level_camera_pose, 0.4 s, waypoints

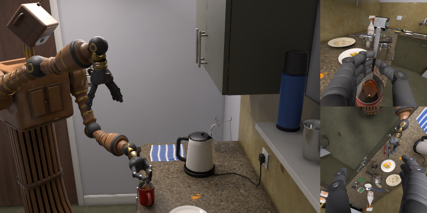R -248 430 1234, 0 100 0, 70 0 72, 126, tips 0 -75 145, 23 74 147, 0 74 147, -23 74 147. L -92 832 1281, 40 17 -90, -91 -1 -41, 4, tips 0 12 145, 23 -7 146, 0 -10 147, -23 -7 147. Camera 986, -1 35 94, 100 3 0
R438608558500600500570500572126t500500500i500500500m500500500r500500500 L477708570540517410409499459004t500500500i500500500m500500500r500500500

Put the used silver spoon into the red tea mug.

L477714571540518410409499459000t500499500i500500501m500501500r500501500
